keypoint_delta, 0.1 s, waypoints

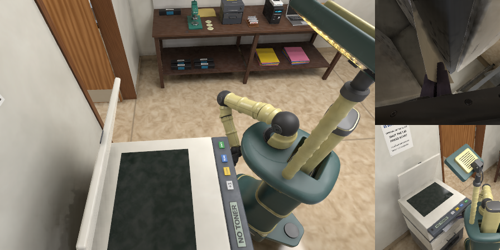R 162 1121 482, -54 30 -79, 45 89 4, 2. Camera 1867, -1 78 63, 100 1 0

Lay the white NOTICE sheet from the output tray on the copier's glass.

R503500500499502501495494501
